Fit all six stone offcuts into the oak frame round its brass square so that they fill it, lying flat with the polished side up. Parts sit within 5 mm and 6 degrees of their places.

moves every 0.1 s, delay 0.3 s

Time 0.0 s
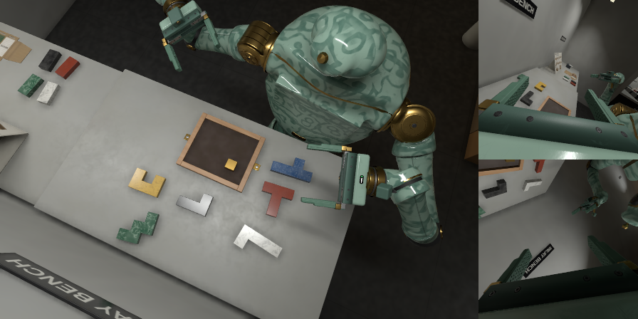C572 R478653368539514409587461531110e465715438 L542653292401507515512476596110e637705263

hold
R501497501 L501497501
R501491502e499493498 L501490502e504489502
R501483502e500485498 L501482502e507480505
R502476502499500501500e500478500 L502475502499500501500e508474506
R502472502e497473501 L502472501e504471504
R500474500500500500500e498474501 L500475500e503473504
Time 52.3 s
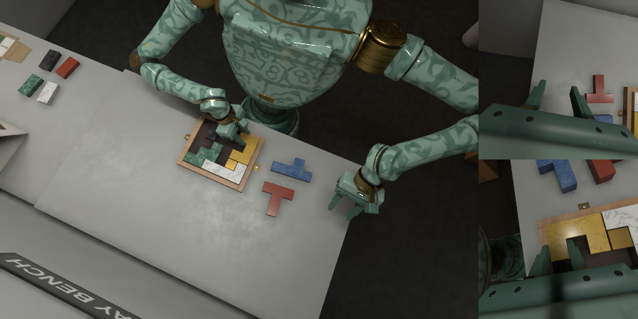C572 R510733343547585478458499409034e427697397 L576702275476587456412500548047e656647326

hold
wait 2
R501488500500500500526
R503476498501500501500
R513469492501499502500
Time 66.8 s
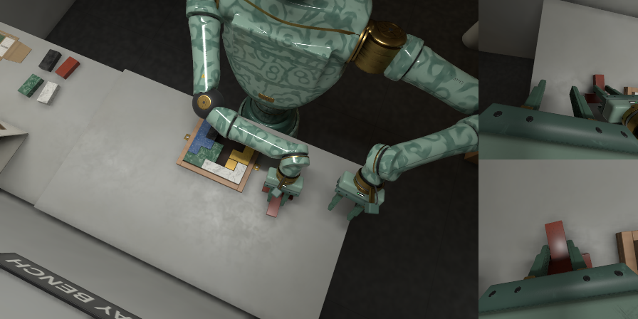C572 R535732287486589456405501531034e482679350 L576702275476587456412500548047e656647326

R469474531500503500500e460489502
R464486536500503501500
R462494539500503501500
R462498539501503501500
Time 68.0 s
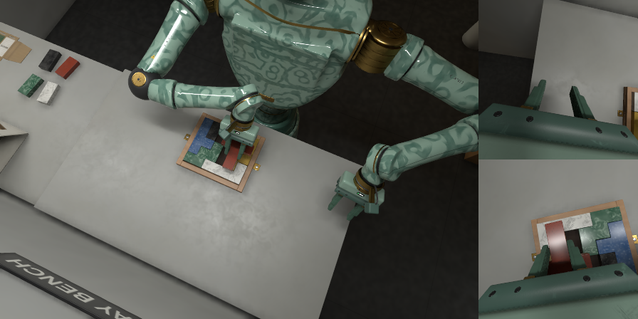C572 R497720327482589457409501541034e436674365 L576702275476587456412500548047e656647326

R499506503
R500501501
hold
hold
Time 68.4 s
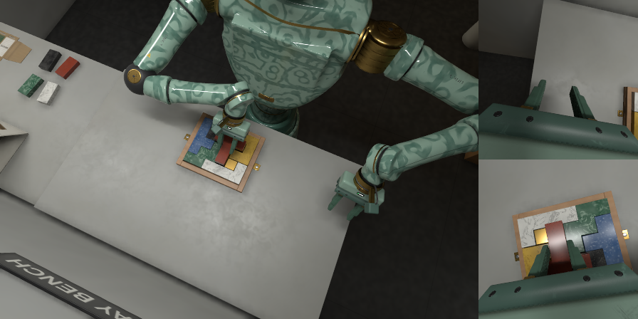C572 R493725330481589458409500542034e433678369 L576702275476587456412500548047e656647326

R500500501
R500501501
R500503501
R501505501
R501507501
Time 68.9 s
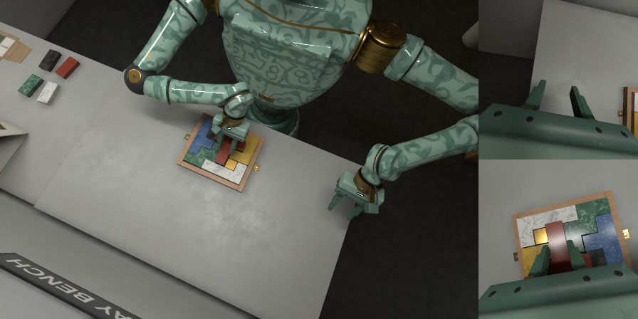C572 R493726330481589458409500542034e433678369 L576702275476587456412500548047e656647326

R501507501
R500507500
R500507500
R500504501
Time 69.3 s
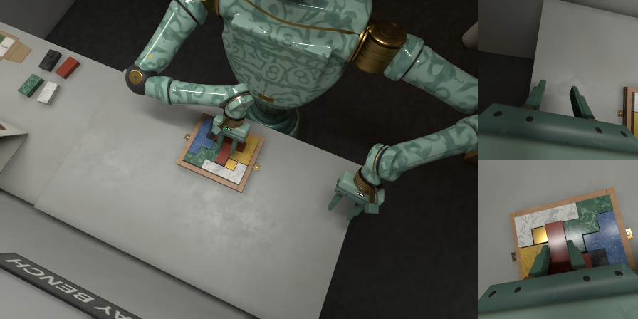C572 R493728330481589458409500542034e434680370 L576702275476587456412500548047e656647326

hold
hold
R500500500
R500501500500501500513
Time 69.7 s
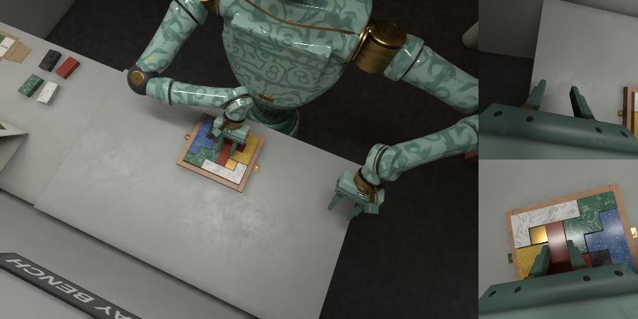C572 R493731330481589458409501542034e434682371 L576702275476587456412500548047e656647326

hold
hold
hold
hold
hold
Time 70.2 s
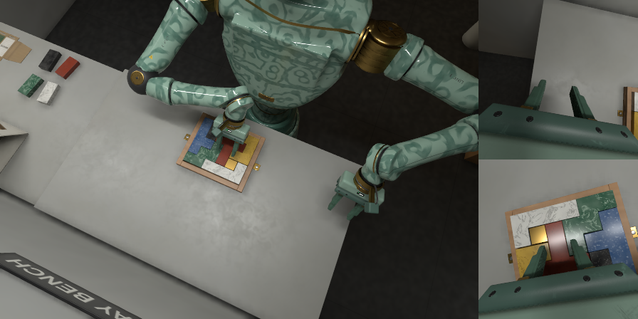C572 R493731330481589458409501543047e434682371 L576702275476587456412500548047e656647326

R499488500500499500500
R495475501
R482467503500499500500
R469466505500499501500
R458470507500498501500
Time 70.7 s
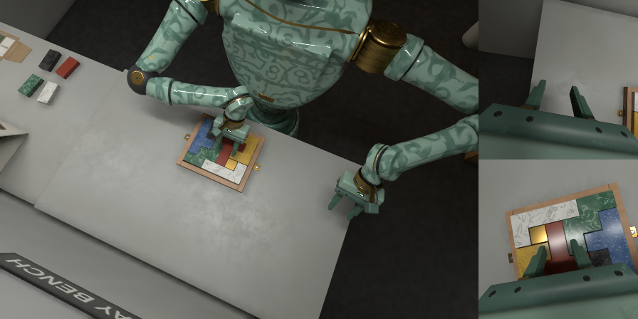C572 R493728330482589457409501542047e432679370 L576702275476587456412500548047e656647326

R453475508
R450479509499498500500
R449482509
R448484510499499501500
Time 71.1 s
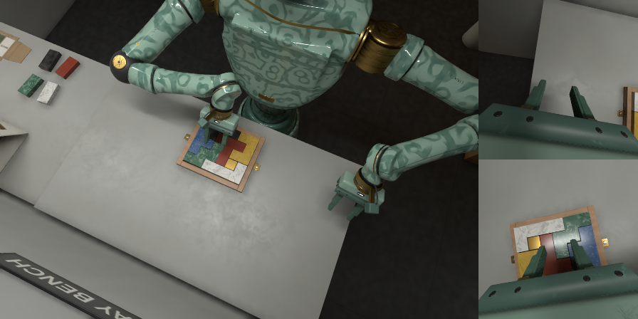C572 R479715332482588456408501539047e419669381 L576702275476587456412500548047e656647326

R449483509499498501500
R450483509
R452484508500499501500
R459486507500499501500
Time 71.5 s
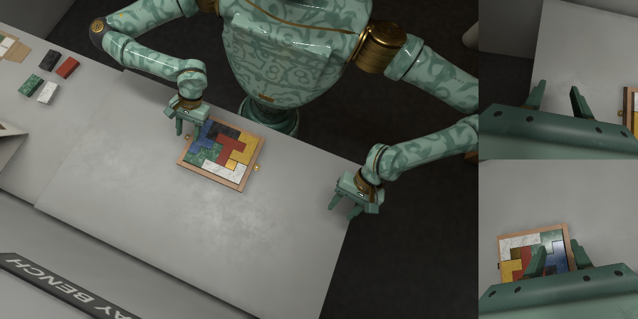C572 R458707336483587454407501537047e407663406 L576702275476587456412500548047e656647326

R468489506499499500500
R481494503
hold
hold
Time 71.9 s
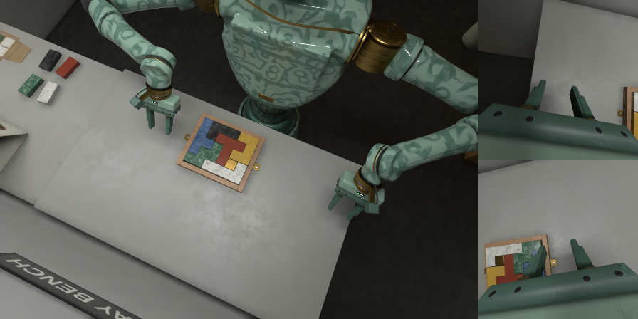C572 R439700339483587453406501535047e405656424 L576702275476587456412500548047e656647326

hold
hold
R500499501
hold
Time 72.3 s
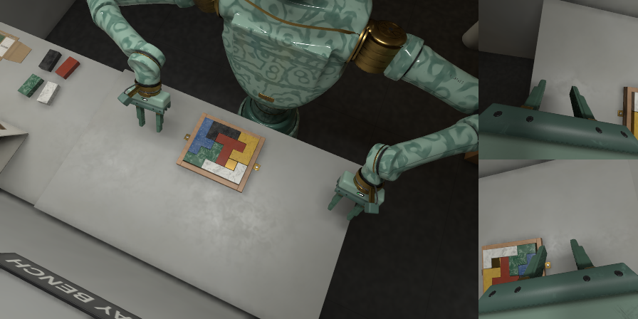C572 R436700339484587453406501535047e405656425 L576702275476587456412500548047e656647326

hold
hold
hold
hold
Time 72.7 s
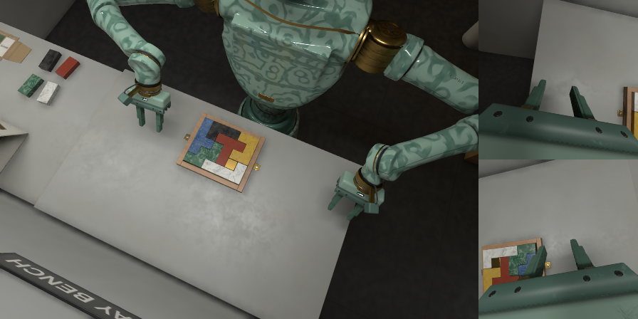C572 R436699340483587453406501535047e405656425 L576702275476587456412500548047e656647326

hold
hold
hold
hold
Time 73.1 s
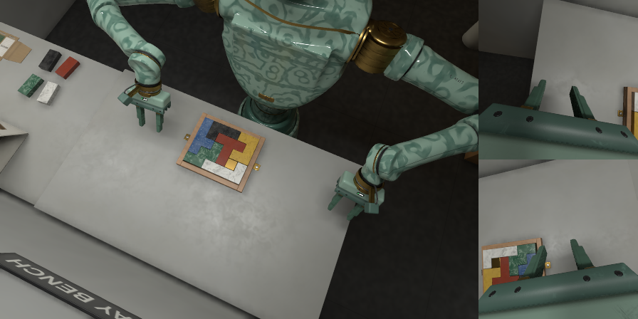C572 R436699340483587453406501535047e405656425 L576702275476587456412500548047e656647326

done
